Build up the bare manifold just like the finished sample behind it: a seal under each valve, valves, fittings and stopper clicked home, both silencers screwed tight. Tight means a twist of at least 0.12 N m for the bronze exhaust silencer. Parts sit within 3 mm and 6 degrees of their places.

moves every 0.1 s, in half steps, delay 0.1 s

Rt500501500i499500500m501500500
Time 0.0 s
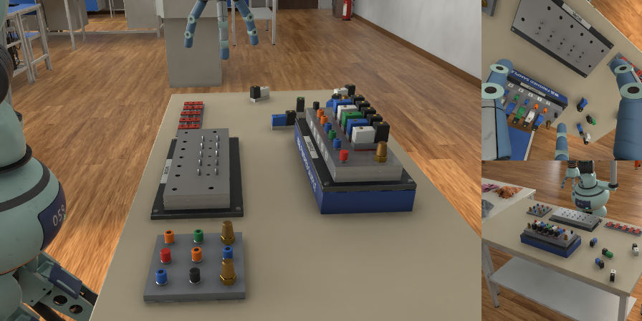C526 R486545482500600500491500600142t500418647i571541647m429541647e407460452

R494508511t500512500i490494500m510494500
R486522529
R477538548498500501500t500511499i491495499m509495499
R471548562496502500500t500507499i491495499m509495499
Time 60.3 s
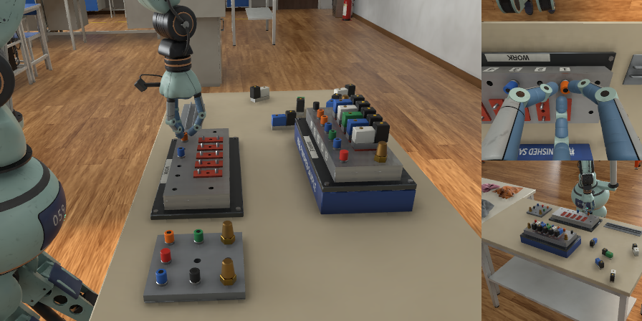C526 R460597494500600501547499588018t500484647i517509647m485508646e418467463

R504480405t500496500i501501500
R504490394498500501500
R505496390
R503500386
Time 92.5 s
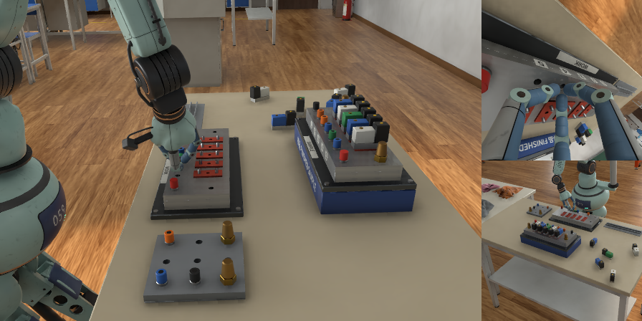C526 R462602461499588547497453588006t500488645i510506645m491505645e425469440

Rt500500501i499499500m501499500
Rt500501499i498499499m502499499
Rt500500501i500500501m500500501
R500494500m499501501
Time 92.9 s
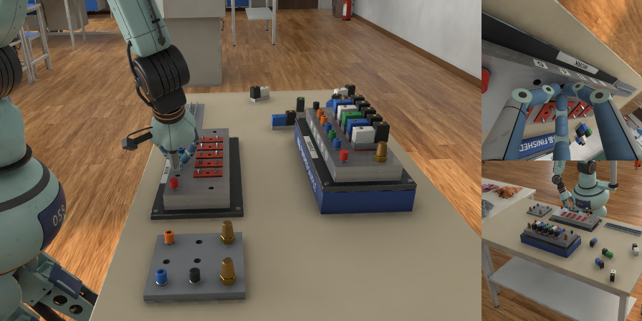C526 R462602461499589547497453588004t500489645i508505645m492505645e425469440

R500486500t500499501
R500482500
R500482500498502501500
R502486504489510505500
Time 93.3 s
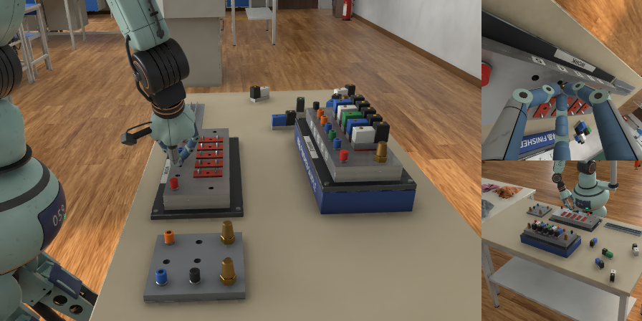C526 R462599461499589546497454589007t500489647i510506647m490506646e422467440

R501488508480520508500
R500488511476524510500
R499490509473526509500
R499490509474526506500
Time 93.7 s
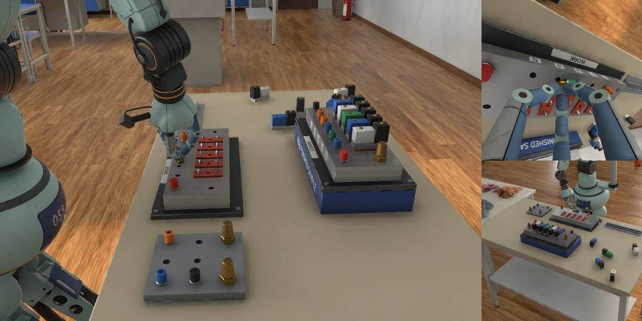C526 R462597462499594533513468594007t500488647i510506647m490506646e417464444

R499490509474526506500
R499490509474526506500
R502490510476528504500
R502490510475528502500
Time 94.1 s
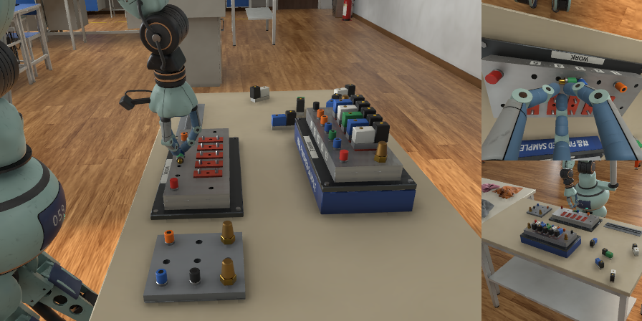C526 R461594463500599514533487594007t500488647i510506647m490506646e412462448

R499490509477526501500
R500494504485516500500
hold
R500500500500502500500
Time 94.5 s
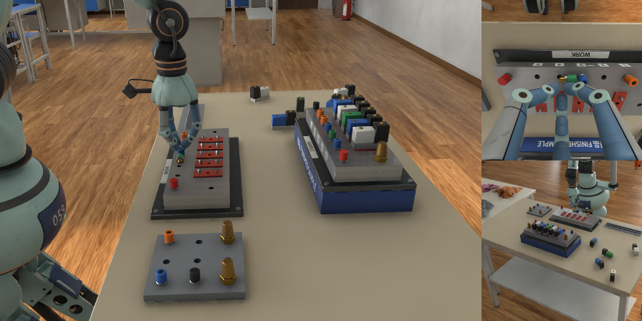C526 R462593464501600500547500588007t500488647i510506647m490506646e410461450

hold
R501498502t500494500i505503500m495503500
R498486512t500490500i509505500m491505500
R496478523496496500500
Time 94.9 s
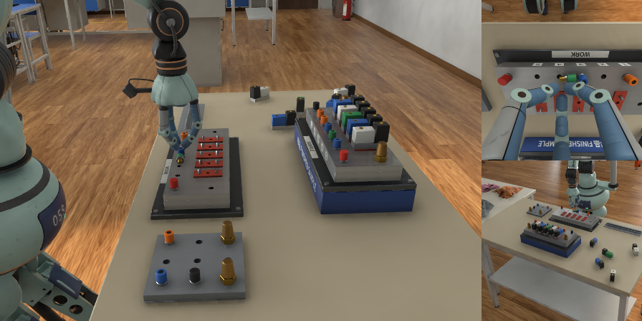C526 R462592465500600500547500588012t500485647i512507647m488507646e410461450

R495488524472474496500
R497504519445450492500
R500512515432442493500
R501512513428440497500
